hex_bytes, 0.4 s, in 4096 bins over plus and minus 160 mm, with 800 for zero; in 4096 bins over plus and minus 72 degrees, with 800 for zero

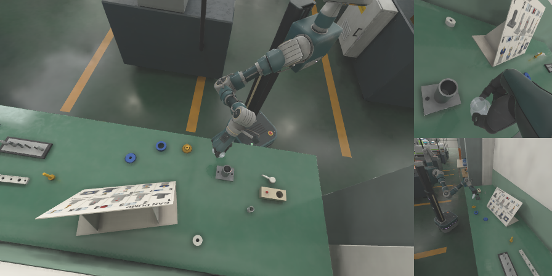R 134 843 367, 3 100 -3, -79 0 -61, 16, tips 14 23 124, 15 64 126, 7 44 63, -10 42 56, -22 41 51. Base. Camera 1753, 7 88 47, 100 -8 0

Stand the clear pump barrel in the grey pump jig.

8EB8286E97DC9A88A7FBD7FF7FC80D8008008008008008007FD80F7F9800800800800800800
